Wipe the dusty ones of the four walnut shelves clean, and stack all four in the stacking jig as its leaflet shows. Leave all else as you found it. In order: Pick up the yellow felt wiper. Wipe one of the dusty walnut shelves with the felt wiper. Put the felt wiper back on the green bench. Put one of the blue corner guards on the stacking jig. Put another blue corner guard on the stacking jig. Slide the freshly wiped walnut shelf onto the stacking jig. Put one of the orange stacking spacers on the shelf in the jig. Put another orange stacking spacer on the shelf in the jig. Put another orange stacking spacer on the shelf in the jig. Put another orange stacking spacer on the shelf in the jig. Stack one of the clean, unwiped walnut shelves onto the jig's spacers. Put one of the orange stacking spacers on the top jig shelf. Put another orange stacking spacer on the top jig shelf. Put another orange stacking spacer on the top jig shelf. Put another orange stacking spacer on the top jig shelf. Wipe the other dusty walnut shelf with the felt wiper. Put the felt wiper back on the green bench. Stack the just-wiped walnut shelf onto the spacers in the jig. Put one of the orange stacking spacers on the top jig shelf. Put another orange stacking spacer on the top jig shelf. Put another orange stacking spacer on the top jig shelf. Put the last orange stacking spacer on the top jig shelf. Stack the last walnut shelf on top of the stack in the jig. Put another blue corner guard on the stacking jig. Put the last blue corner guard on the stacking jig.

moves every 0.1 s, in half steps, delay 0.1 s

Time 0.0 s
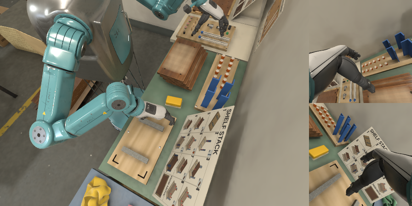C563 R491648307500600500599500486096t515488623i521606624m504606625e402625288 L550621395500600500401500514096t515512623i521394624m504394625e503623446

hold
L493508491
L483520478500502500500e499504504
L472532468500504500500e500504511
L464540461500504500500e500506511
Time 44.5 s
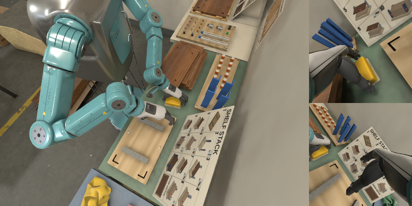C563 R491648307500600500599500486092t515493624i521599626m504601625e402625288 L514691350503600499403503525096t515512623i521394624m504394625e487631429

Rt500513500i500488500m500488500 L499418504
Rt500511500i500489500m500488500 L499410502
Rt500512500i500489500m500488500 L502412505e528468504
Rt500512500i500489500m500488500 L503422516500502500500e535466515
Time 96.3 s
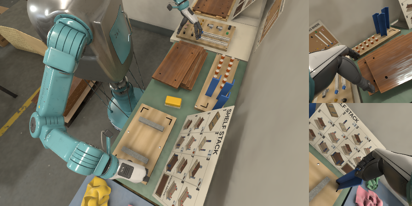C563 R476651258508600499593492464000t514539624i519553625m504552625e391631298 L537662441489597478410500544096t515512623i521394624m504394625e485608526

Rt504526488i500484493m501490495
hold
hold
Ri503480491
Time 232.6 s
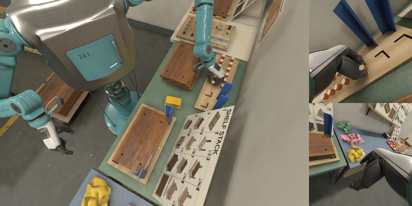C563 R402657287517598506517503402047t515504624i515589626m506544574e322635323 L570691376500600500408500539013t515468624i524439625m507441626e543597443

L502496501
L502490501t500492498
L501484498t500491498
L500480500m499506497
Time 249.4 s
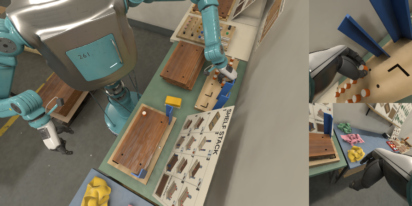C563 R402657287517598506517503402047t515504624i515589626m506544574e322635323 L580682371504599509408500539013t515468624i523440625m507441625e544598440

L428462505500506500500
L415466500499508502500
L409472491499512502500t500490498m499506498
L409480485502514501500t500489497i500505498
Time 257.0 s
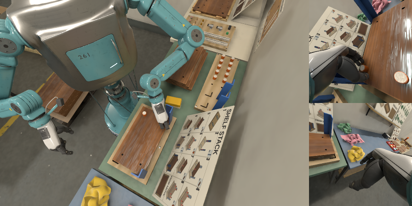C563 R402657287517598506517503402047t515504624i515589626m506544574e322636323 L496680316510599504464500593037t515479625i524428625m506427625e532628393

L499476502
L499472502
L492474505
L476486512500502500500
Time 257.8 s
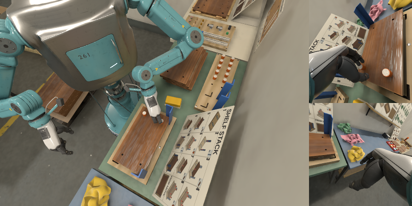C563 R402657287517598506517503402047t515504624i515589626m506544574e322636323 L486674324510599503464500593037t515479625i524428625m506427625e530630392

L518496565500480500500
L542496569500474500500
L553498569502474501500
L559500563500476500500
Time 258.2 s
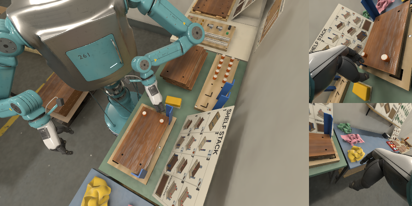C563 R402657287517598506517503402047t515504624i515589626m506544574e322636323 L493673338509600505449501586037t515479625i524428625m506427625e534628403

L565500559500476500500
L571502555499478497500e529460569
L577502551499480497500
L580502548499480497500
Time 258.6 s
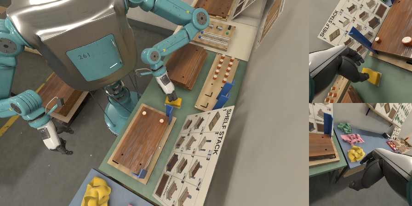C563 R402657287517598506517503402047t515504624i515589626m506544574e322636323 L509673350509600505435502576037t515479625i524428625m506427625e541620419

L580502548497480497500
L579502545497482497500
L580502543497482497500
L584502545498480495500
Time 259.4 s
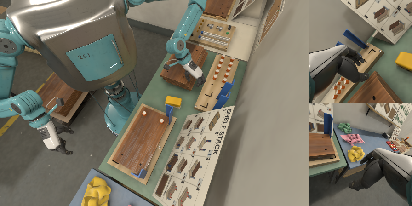C563 R402657287517598506517503402047t515504624i515589626m506544574e322636323 L543674369512599504417508555037t515479625i524428625m506427625e543597443

L581504541497482497500
L581508541499486497500
L581514541499488497500
L581522539500490500500
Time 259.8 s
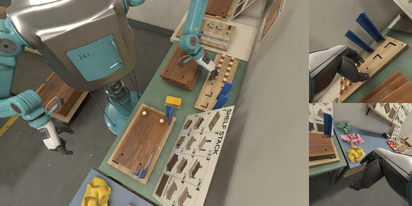C563 R402657287517598506517503402047t515504624i515589626m506544574e322636323 L560675378513599504411510545037t515479625i524428625m506427625e541589448

L578528536500494500500
L566530529500496500500
L548530520
L522532509500498500500
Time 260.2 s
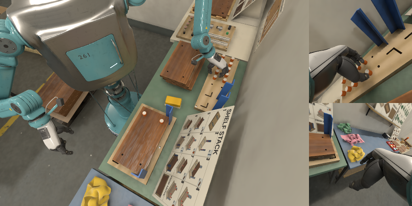C563 R402657287517598506517503402047t515504624i515589626m506544574e322636323 L574682385512599505410509542037t515479625i524428625m506427625e541589448

L506532502
L500528500
L499524502
L499522502
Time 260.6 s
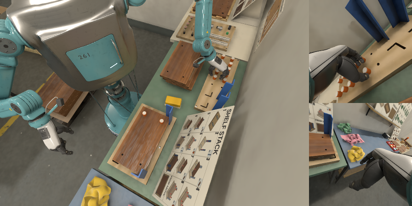C563 R402657287517598506517503402047t515504624i515589626m506544574e322636323 L575688385512599505409509541037t515479625i524428625m506427625e542593447

L499518502
L498514499
L499510497
hold
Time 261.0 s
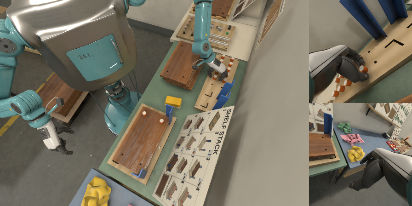C563 R402657287517598506517503402047t515504624i515589626m506544574e322636323 L575691385513599505409509541037t515479625i524428625m506427625e542595446

hold
L499500502t501497500i500501500m500501500
L497498503t501494500i500505500m500504500
Lt500494500
Lt500495500i500505500m500504500
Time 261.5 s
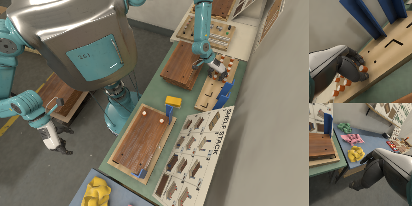C563 R402657287517598506517503402047t515504624i515589626m506544574e322636323 L575691385512599505409509541033t515477624i524430625m506429625e542595446

Lt500495500i500505500m500504500
Lt500496500i500505500m501504500
Lt500496500i500505500m501504500
Lt500496500i500505500m500504500
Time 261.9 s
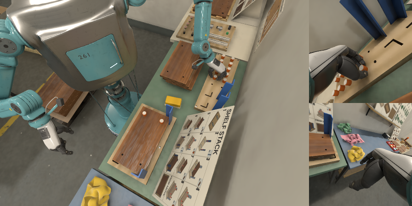C563 R402657287517598506517503402047t515504624i515589626m506544574e322636323 L575691385513599505409509541019t515470625i524437625m506435625e542595446

Lt500495500i500505500m500504500
Lt500501500i500503500m500504500
Li499500499m500505500
L500500500t500494498i499502499m500501499
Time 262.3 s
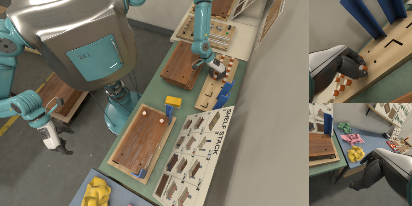C563 R402657287517598506517503402047t515504624i515589626m506544574e322636323 L575690385513599505409509541015t515470625i524441626m507439625e542595446

Lt501488497i499503499m500500499
hold
Lt501491498i499505499m499503499
L500496500
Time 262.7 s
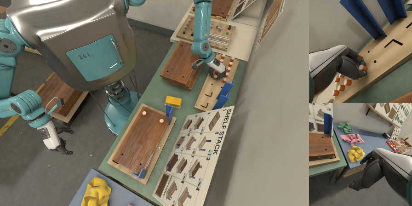C563 R402657287517598506517503402047t515504624i515589626m506544574e322636323 L574690385513599505409509541013t515467624i524440625m507437625e542595446

L502490501
L502484501
L500480500
L500474500
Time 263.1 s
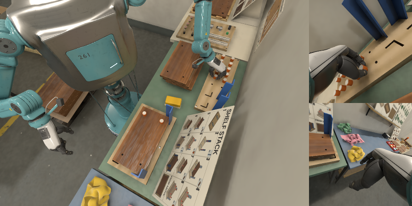C563 R402657287517598506517503402047t515504624i515589626m506544574e322636323 L575688385513599505409509541013t515467624i524441626m506438625e542592447

L499470497t501491497m500504498
L486468491
L472464483501502498500i499505498
L454456474500504500500
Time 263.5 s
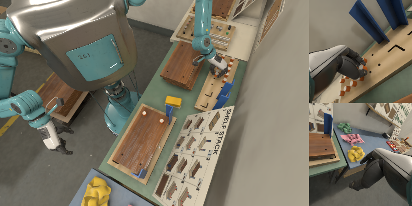C563 R402657287517598506517503402047t515504624i515589626m506544574e322636323 L574682385513599505409510541013t515467624i524441626m506438625e541589448

L444452468500506500500
L435462463500510500500t501490498
L430478458500514500500t501489497i499506498
L426492457500516500500
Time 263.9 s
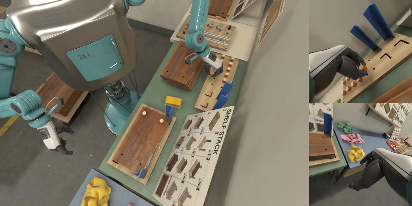C563 R402657287517598506517503402047t515504624i515589626m506544574e322636323 L560673377514599504412510547012t515467624i524441625m506438625e542589448

L425500454500518500500
L421504455500520500500m500504498
L418506456500518500500e507548464
L416506457500518500500
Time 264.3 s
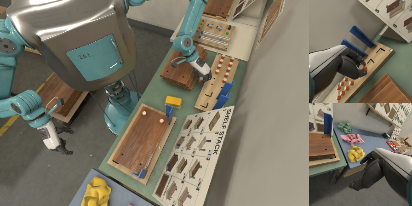C563 R402657287517598506517503402047t515504624i515589626m506544574e322636323 L544673368514599502419510558012t515467624i524441625m506438624e543598442

L418504458500518500500t501491498i499505499m500504499
L418504458501520503500t501493498i499504499m500503499
L418500456499520502500
L415500453500518500500
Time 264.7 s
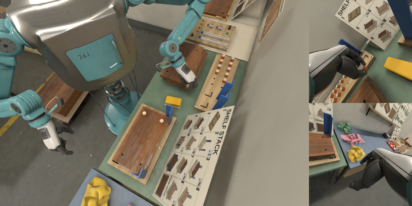C563 R402657287517598506517503402047t515504624i515589626m506544574e322636323 L526673358514599500428510569013t515467624i524441626m506438625e543611432

L413502454500518500500
L416504451500518500500e480560428
L420504450500520500500e477554425
L424504446500522500500e474546428
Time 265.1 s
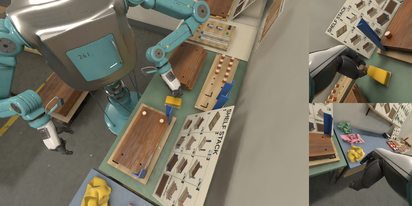C563 R402657287517598506517503402047t515504624i515589626m506544574e322636323 L508674348514599498438510578013t515467624i524441626m506438625e538624417

L428502443500524500500e473538430
L432498436500530500500
L436498431500534500500
L440498428499534502500
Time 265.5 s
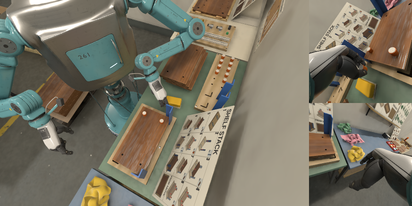C563 R402657287517598506517503402047t515504624i515589626m506544574e322636323 L495674337514599496452510587012t515467624i524441626m506438625e534630406

L440496428499534502500t501491498i499505499m500504499
L445494426499534502500t501490497i499506498e479496436
L450494423500534500500e481490437
L458498418500532500500m500505498e482488442
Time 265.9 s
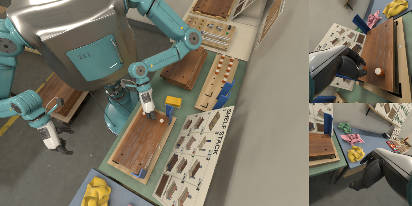C563 R402657287517598506517503402047t515504624i515589626m506544574e322636323 L481673319512599493478510597012t514467624i524442626m506438625e528630389

L465500416499530502500e479486447
L471504414499528502500e479486449
L473506413497528501500e475486448
L473504413497528501500e473482447
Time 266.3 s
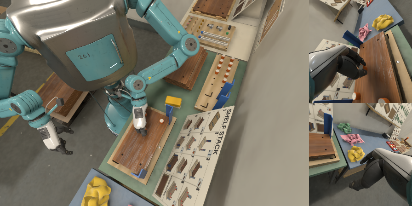C563 R402657287517598506517503402047t515504624i515589626m506544574e322636323 L473674301511599491500509600012t514467624i524442625m506438625e523628377

L476500412499528502500
L486500413499524502500
L498502414497518501500
L512504417498512499500
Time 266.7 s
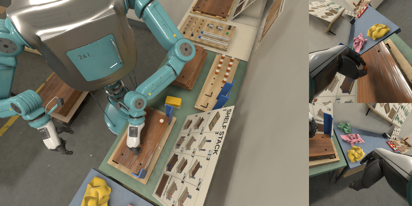C563 R402657287517598506517503402047t515504624i515589626m506544574e322636323 L469674282508599489518509598012t514467624i524442625m506438625e516623366

L518504424500508500500
L517508444
L510514468497502501500
L506512485
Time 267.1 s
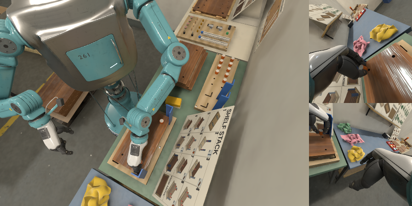C563 R402657287517598506517503402047t515504624i515589626m506544574e322636323 L471675269508599489523509597012t514467624i524442625m506438625e510620360

Lt502493498i499504499m500503499
Lt502492498
Lt502490497i499505498
Lt501489497m500503498
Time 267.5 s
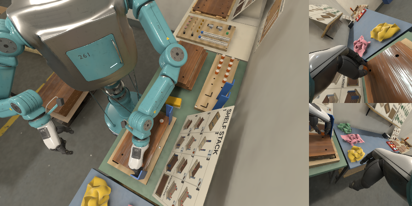C563 R402657287517598506517503402047t515504624i515589626m506544574e322636323 L472676267507599487524511596012t515467624i524442626m506439625e509621359

L499502502501496503500
L497502503500492504500
L494504504498488506500
L496504505498488506500
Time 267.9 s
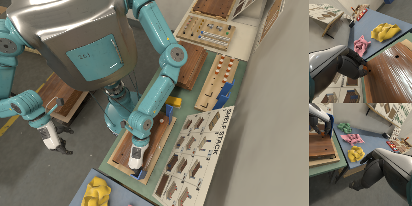C563 R402657287517598506517503402047t515504624i515589626m506544574e322636323 L471677267506599487520512597012t515467624i524442625m506439624e509622360

L498502506498490506500t501493498i499504499m500503499
L498502506498490506500
hold
hold
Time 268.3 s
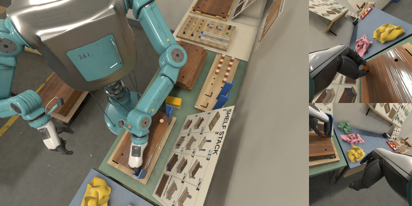C563 R402657287517598506517503402047t515504624i515589626m506544574e322636323 L470677269503599485512514598012t515467624i524442625m506438625e509624362

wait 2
L499502502
hold
L499504502
L500506500
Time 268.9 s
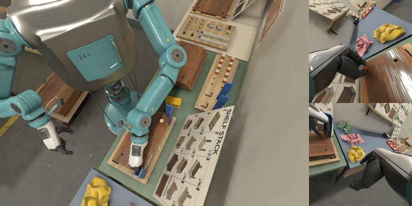C563 R402657287517598506517503402047t515504624i515589626m506544574e322636323 L470678269503599485512514598012t515467624i524442625m506438625e509625362

L500508500
L500508500
L500506500
L500506500
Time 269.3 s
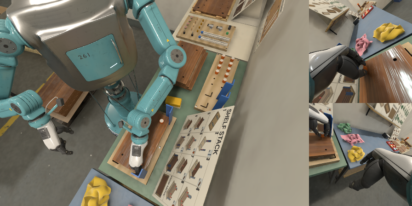C563 R402657287517598506517503402047t515504624i515589626m506544574e322636323 L470679269503599485512514598012t515467624i524442625m506438625e509625362

L500506500
L500506500
L500506500e501496498
L500506500
